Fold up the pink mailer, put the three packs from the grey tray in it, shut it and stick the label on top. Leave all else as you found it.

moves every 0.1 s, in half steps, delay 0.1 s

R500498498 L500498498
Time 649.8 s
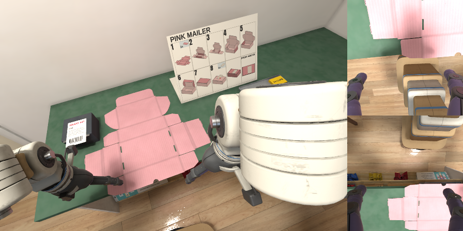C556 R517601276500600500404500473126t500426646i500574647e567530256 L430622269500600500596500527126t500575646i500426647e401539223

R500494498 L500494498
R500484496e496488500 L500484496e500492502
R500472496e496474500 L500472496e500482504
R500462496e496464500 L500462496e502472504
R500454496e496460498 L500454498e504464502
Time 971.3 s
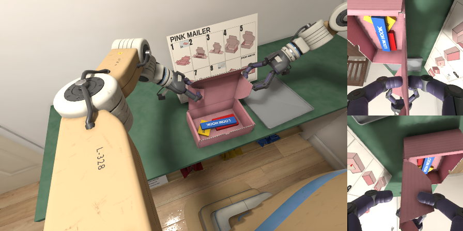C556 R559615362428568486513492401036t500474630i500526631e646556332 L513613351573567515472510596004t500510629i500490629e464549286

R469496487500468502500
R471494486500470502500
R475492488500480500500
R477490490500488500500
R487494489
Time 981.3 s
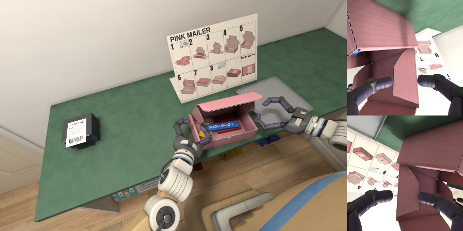C556 R566622336432529567438526426036t500474630i500526631e668596280 L509622324528530591410476536037t500527630i500474630e450593221

R458492506498510502500 L505484536
R476486520498506500500 L498488522
R490484527
R497488516
hold
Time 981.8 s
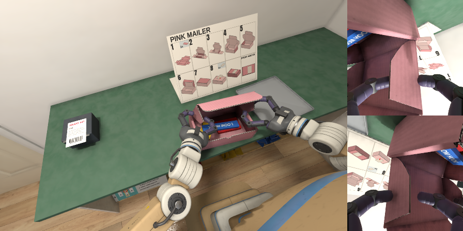C556 R556620340438530572432524431036t500474630i500526631e655603279 L512620331525530592408477532037t500527630i500474630e454596226

hold
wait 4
R502496500
hold
hold
hold
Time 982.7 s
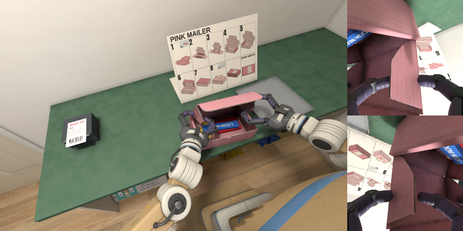C556 R556620340438530572432523431036t500474630i500526631e655603279 L512620330525530592408477533037t500527630i500474630e454596226

R510498501 L490498497
R520496502 L481498494
R518496502 L481496494
R514498501 L483496493
R508498499
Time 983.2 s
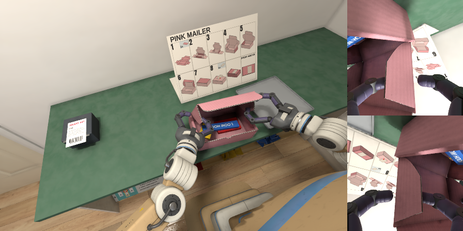C556 R559620341438530572432523431036t500474630i500526631e658601280 L509620330525530592408477533037t500527630i500474630e452594225

hold
R497500492 L509500493
R495504484 L519504486
R500510472 L518510474
R505512465 L513514465
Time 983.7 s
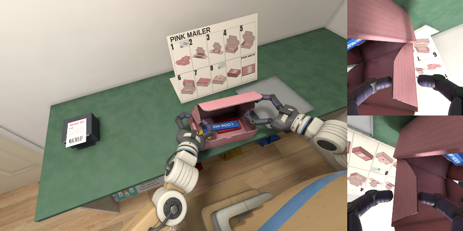C556 R559621338438530572432523431036t500474630i500526631e658602277 L510621327525530592408477533037t500527630i500474630e453595222

R504506476 L508508473
hold
hold
R502498500
hold
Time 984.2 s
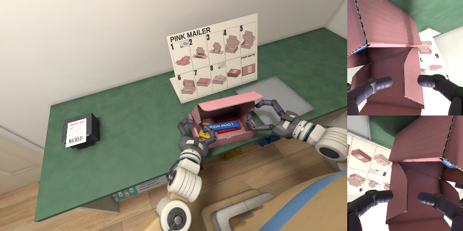C556 R560622335438530572432523431036t500474630i500526631e658602275 L511623324525530592408477533037t500527630i500474630e453596220

hold
hold
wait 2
R528498504t500493501i500507501 L471498490t500508504i500487510
R559498509502498500500 L440498483t500514512i500476516
R576496516504490500500 L424498480502510502500t500525515
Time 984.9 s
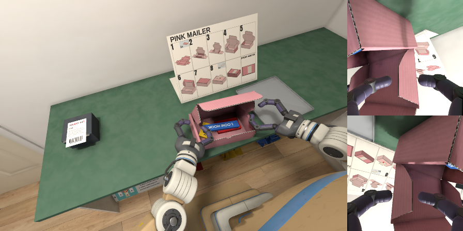C556 R564622336438530572432524431042t500471631i500529631e661601275 L507623322525530592408477532046t500530632i500468636e451594219

R580490523504478496500 L416498485505524510500i500483507
R559468529496460482500 L426498504508542525500
R535448529487448469500 L444498521511554539500
R512440523481452462500 L466500527512550543500i500499500
R495440516478460460500 L486500525510544543500t500502500
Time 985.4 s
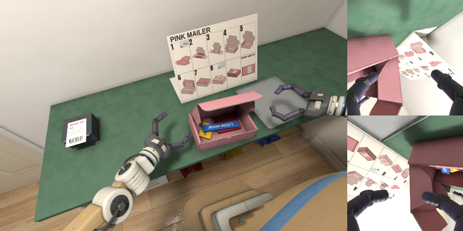C556 R578615342424544548460528413050t500467631i500533632e684574293 L489623323547531582430456557090t500553646i500446647e434576219

R487436513476462458500 L496500524510542543500t500502500
R483434516474460456500 L498502528512544545500
R475432518474458452500 L497502532512548547500
R451430514472458450500e344406626 L497504534512550551500
R424430505474458452500e318374606 L499504536513552555500
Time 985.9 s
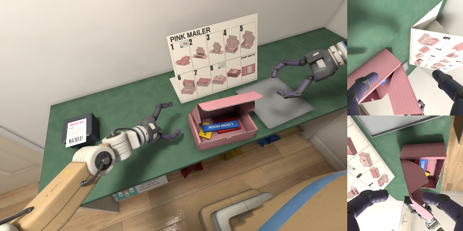C556 R573599346438578508504513401050t500467631i500533632e670556321 L488625331562547563484429568092t500555646i500446647e432570234

R401448491483472467500e335384565 L499504536513554557500
R384474478495488484500e364414530 L499502536515554559500
R381490474e380448510 L503502536515554559500
R387494476e388476500 L507502538513554559500
R413512471e415502497 L512504541513554559500
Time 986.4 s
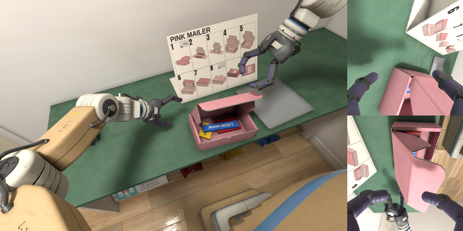C556 R544592342455589489522500403050t500467631i500533632e632531336 L487628342556572540555431546092t500555646i500446647e437560258

R449532468e454518498 L520510540511552557500
R478526478 L545516538506542548500
R497506490 L571522534497528534500
L587526529492514523500
L588528524489502513500
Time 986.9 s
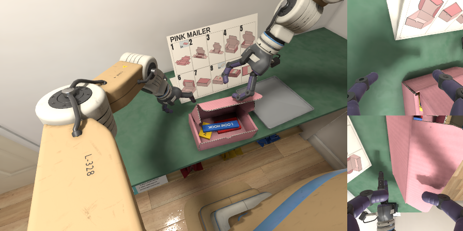C556 R534597338455588490522500403050t500467631i500533632e619532336 L498633352536590525591460514092t500555646i500446647e458550282

L586530521489498509500
L576528516489496507500e649516527
L571522508490496505500
L560508497496498502500
L548506480496500500500e532506497
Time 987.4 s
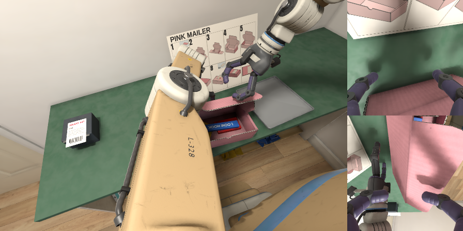C556 R534597338454588490522500403050t500467631i500533632e619533336 L519641357529594516593468518092t500555646i500446647e494553292

L538510471496500500500
L530508471
L513502483498498500500
hold
hold
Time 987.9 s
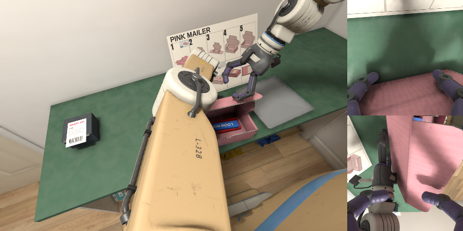C556 R534596338454588490522500403050t500467631i500533632e619533336 L526644353529595513593469520092t500555646i500446647e498554292

hold
hold
L499496492
L497496490
R498498496 L497494488
hold
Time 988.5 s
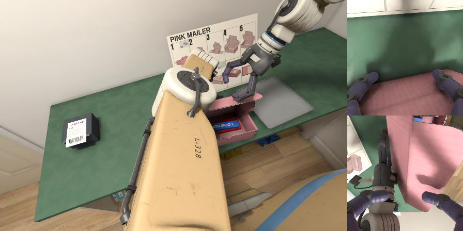C556 R534596338454588490522500403050t500467631i500533632e619533336 L526644353529595513593469520092t500555646i500446647e497554292

L497496492
hold
hold
R507508485 L499494490
R512520475 L499490488
R511526469 L499490490502500500500
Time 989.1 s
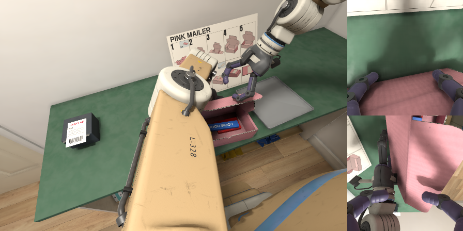C556 R535598337454588490522500403050t500467631i500533632e620533336 L526643352529595513593469520092t500555646i500446647e495553292

R511528463 L499494492
R511526461
R509524461500498500500
R509530463
R507536467
